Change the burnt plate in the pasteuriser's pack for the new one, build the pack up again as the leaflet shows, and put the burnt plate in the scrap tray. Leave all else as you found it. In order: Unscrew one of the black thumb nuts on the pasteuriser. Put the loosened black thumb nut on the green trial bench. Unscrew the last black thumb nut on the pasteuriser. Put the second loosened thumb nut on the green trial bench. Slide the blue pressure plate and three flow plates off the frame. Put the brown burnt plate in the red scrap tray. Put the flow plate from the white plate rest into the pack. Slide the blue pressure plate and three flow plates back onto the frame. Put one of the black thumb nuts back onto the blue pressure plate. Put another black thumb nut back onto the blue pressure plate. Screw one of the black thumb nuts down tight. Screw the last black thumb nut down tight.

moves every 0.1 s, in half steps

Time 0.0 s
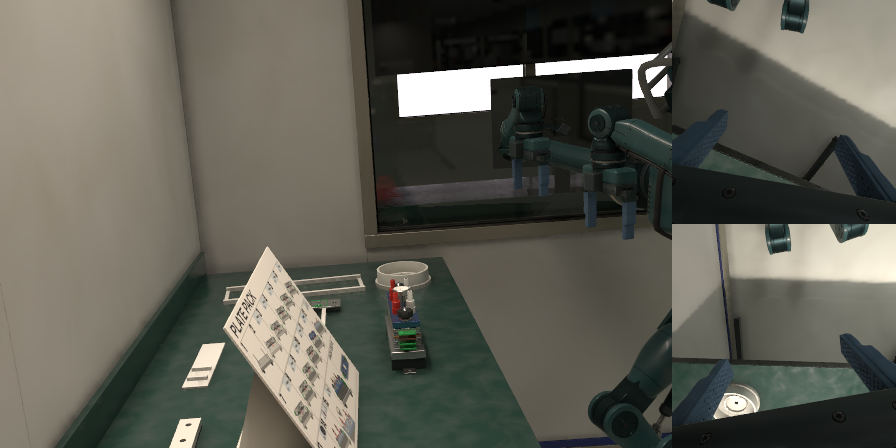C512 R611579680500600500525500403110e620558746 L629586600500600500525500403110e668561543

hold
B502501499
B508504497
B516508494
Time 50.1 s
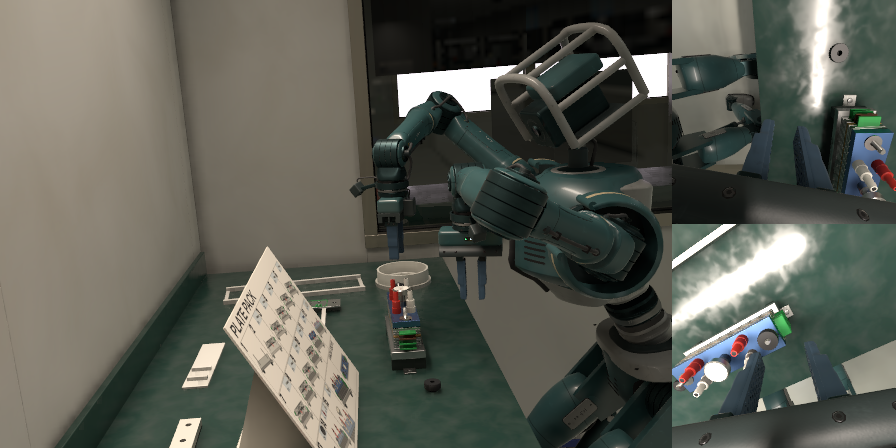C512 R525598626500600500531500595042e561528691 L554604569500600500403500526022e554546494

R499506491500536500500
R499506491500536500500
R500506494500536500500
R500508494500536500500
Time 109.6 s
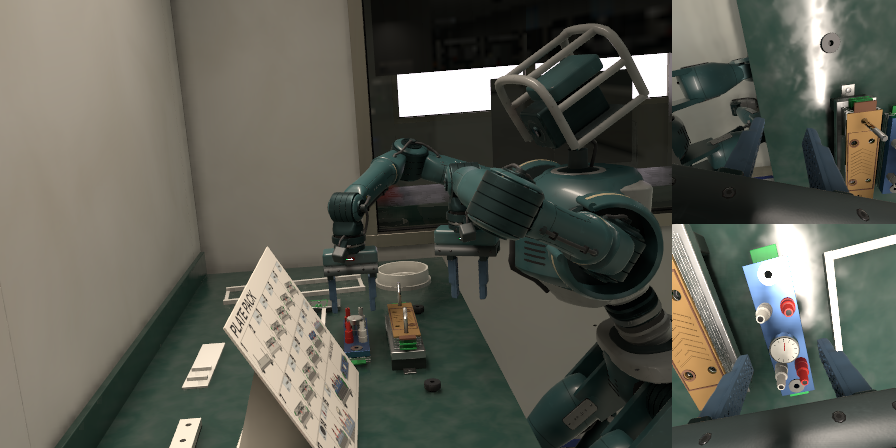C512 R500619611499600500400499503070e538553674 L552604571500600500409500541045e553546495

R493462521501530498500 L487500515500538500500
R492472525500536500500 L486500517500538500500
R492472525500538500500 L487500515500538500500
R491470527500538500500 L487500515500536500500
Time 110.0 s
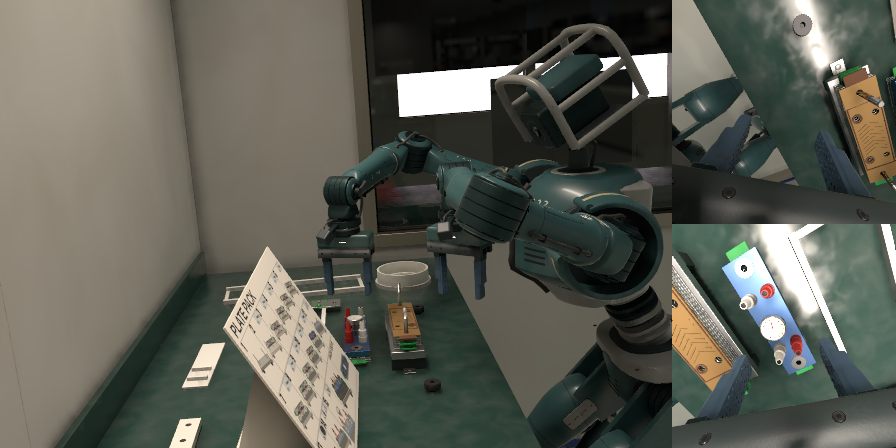C512 R498612616500600500405500530070e540549677 L549604574500600500424500565066e550548498

R491468527500538500500 L487502515500536500500
R494468525500536500500e513476511 L487502515500538500500
R496470526500536500500 L487502515500538500500
R496476524500538500500 L487500513501536503500
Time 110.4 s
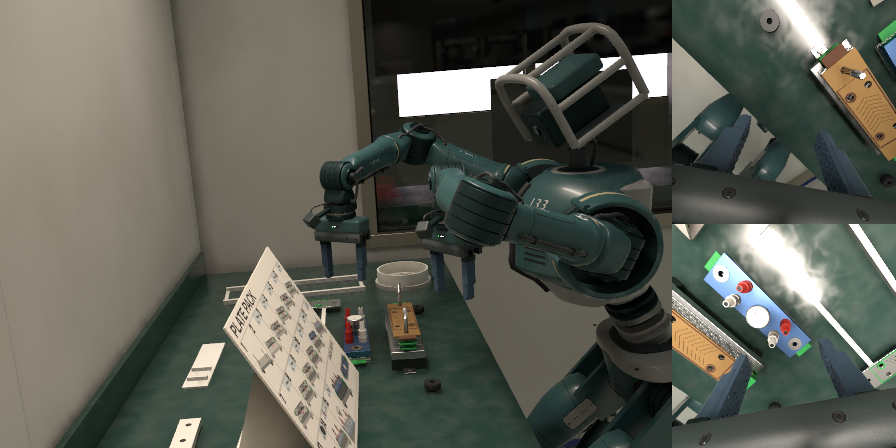C512 R497605622499600500417500556070e543544680 L547604577500600500446500584066e546550502

R495484523501538498500 L487500513502536501500
R492488518500536500500 L487500513500538500500
R490490518500536500500 L485502514500538500500
R491490520500536500500 L486502517500536500500e489502515
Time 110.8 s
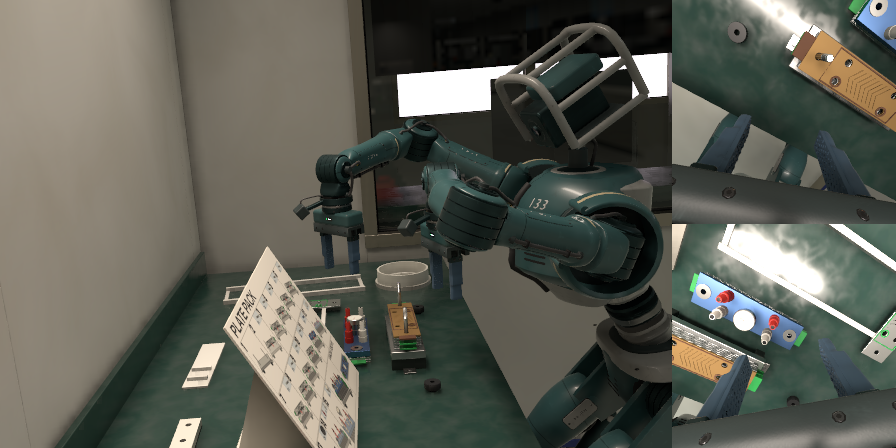C512 R495603626500600500437500577070e545543682 L544605580500600500473500596066e543552505

R493490521500536500500 L486500517500536500500
R495490522500536500500 L487500515500538500500
R493490521500536500500 L487502515500538500500
R491490520500536500500 L487502515499536502500
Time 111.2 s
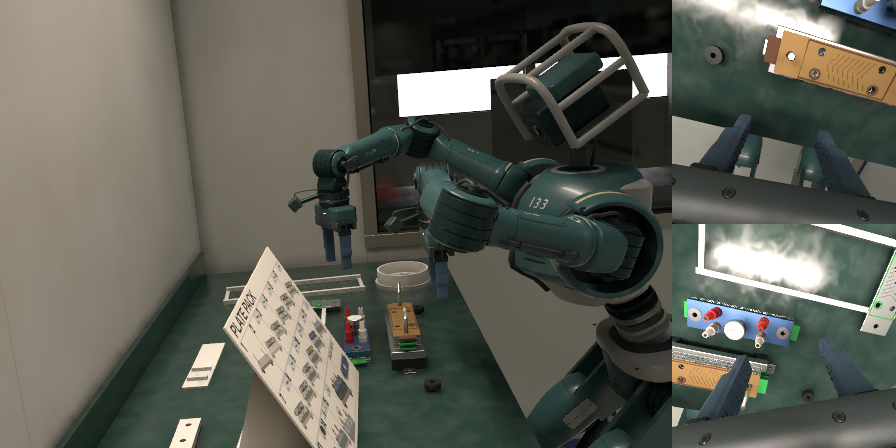C512 R493601631500600500460500592070e547541684 L541605584500600500502500600066e541553508

R491490520500536500500 L488500517500536500500
R491488520502536501500 L486500517500538500500
R493488521502536501500 L485500514500538500500
R493490521500536500500 L487498513502536501500
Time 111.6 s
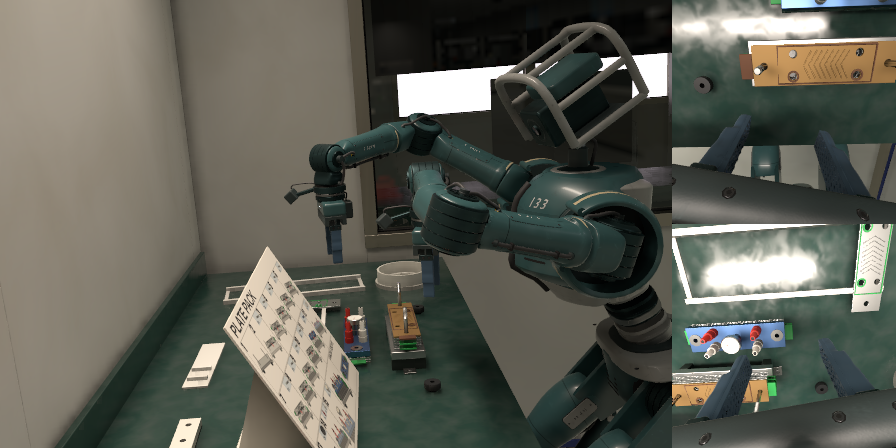C512 R492598635499600500488500599070e548540685 L538605587500600500530500595066e538555512

R494492519500534500500e508490501 L487498513502536501500
R496494511500520500500 L487498513500538500500
L487500513500536500500
L487500513500536500500
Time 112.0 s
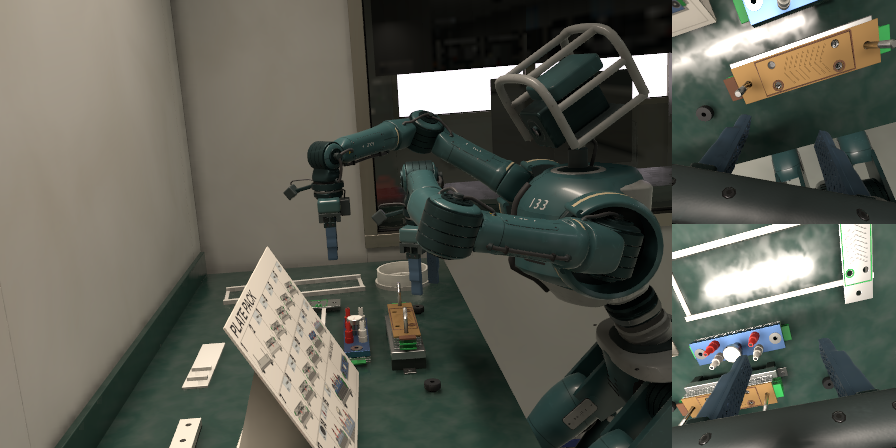C512 R491597637500600500501500600070e549538685 L535604590500600500556500583066e537557515

L487500513500538500500
L487502513500538500500
L487502513500536500500
L487502513500536500500
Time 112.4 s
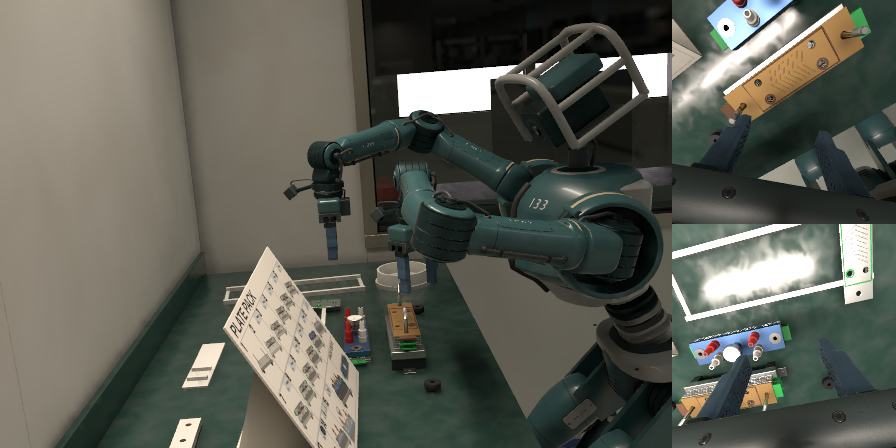C512 R491597637500600500500500600070e549538685 L532605593501600500577500563066e535559518

L487500515499538502500
L487500515501538503500
L485500514502538501500e496500511
L486502512500536500500
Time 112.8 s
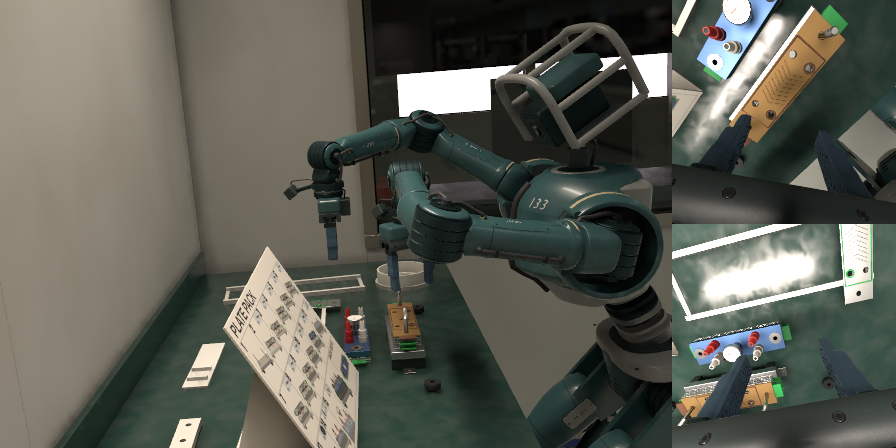C512 R491597637500600500500500600070e549538685 L529605596500600500592500538066e534560521

L486502512500536500500
L487502515500538500500
L487504515500538500500
L486518517500536500500
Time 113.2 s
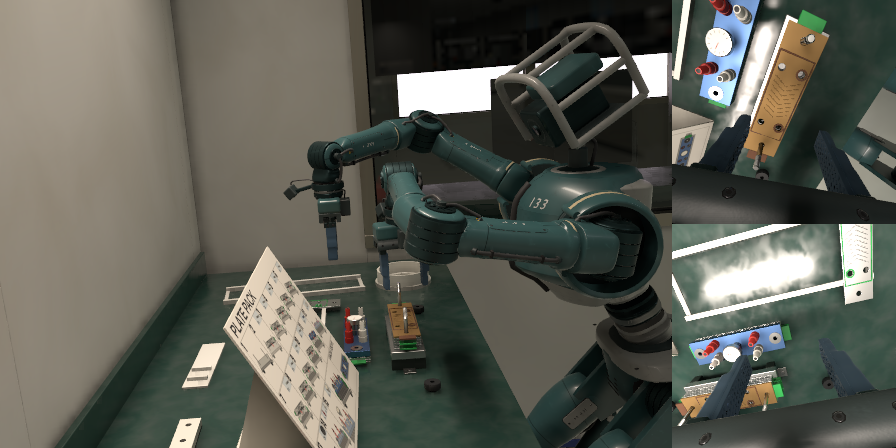C512 R491597637500600500500500600070e549538685 L527605599500600500599500514066e533562524

L484534516500532500500
L490546511500520500500
L496550505
L500552500
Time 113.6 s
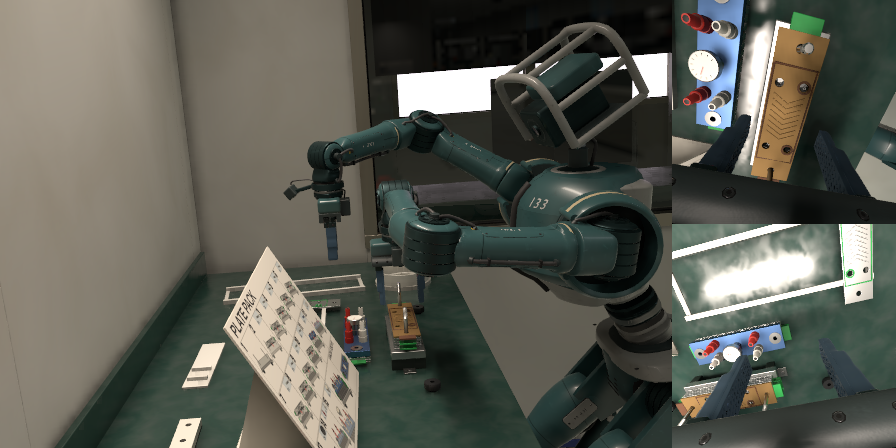C512 R491597637500600500500500600070e549538685 L524616601500600500600500498066e531567527

L499548496500500500500
L499530496
hold
hold
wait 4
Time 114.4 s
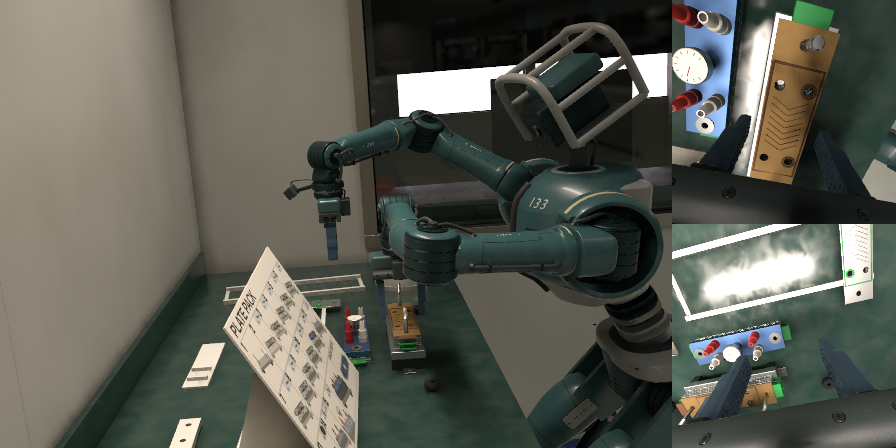C512 R491597637500600500500500600070e549538685 L524621600500600500600500498066e531570526

hold
L499504502500500500491
L501510503
L502512501
L500512500
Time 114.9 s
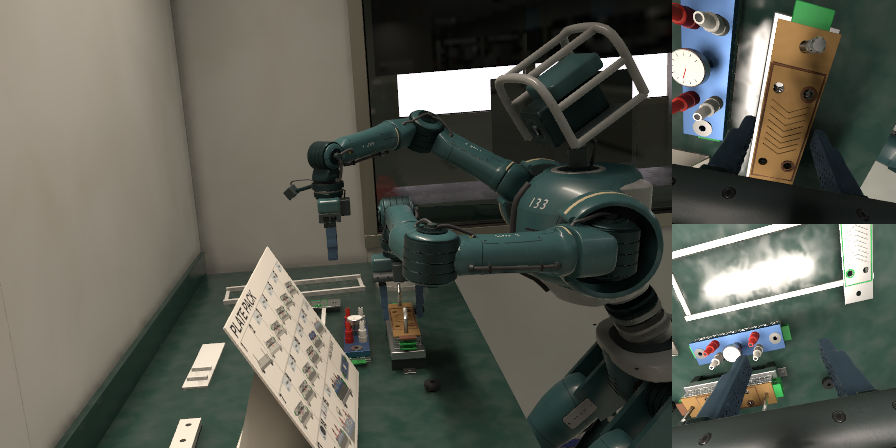C512 R491597637500600500500500600070e549538685 L524623601500600500600500498057e531571526

L500508500
hold
hold
hold
L500500500500500500460
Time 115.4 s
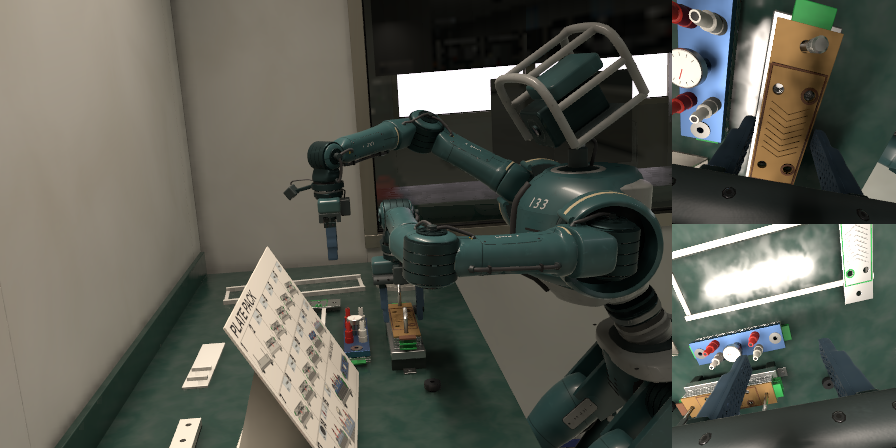C512 R491597637500600500500500600070e549538685 L524624601500600500600500498057e531572526

L500500500500500500460
L500500500500500500460
L500500500500500500490
L502500501500500500490
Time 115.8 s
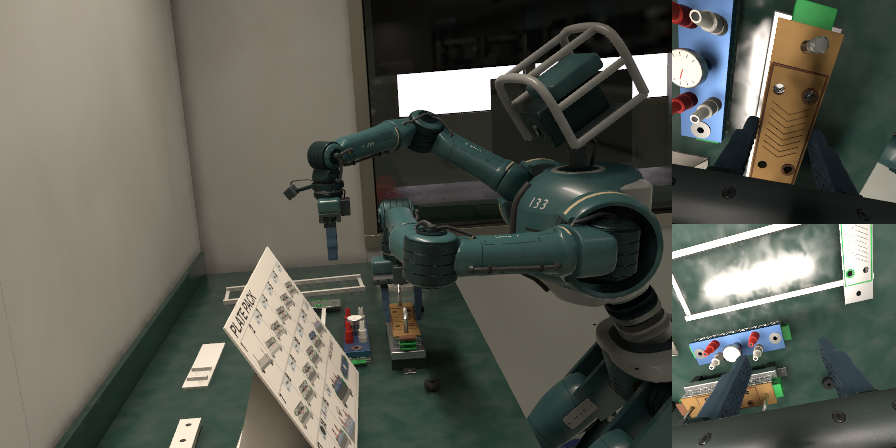C512 R491597637500600500500500600070e549538685 L524624601500600500600500498051e531572526

L502500501500500500490
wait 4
L500496500
L500492500
L500490500
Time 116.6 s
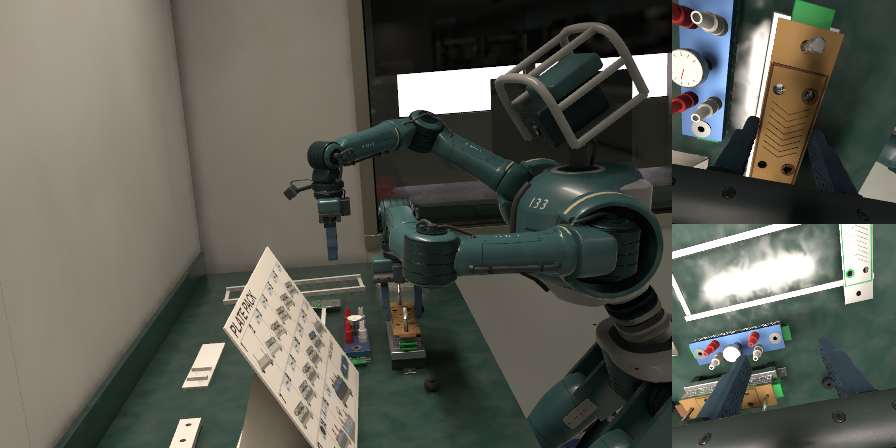C512 R491597637500600500500500600070e549538685 L525623601500600500600500498051e531571526

L500490500
hold
hold
hold
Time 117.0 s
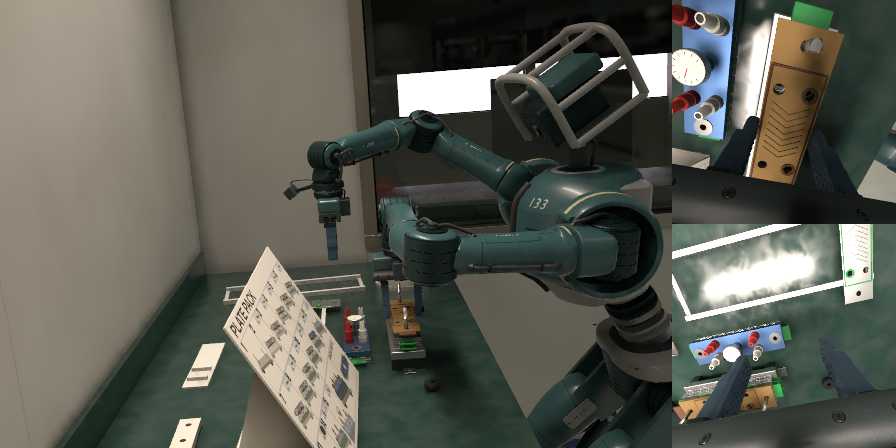C512 R491597637500600500500500600070e549538685 L524622601500600500600500498051e531571526

L500488500
L500476500
L500472500
L500474500
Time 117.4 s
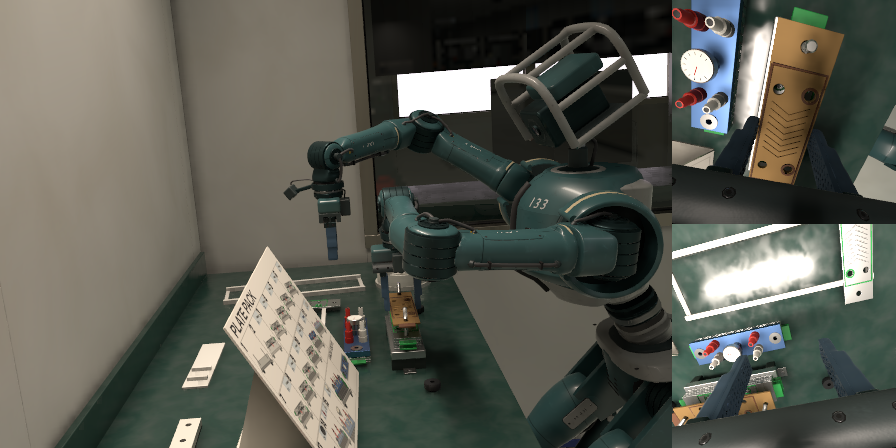C512 R491597637500600500500500600070e549538685 L524617601500600500600500498051e531569526

L500474500
L500472500
L500474500
R497502503 L499474502
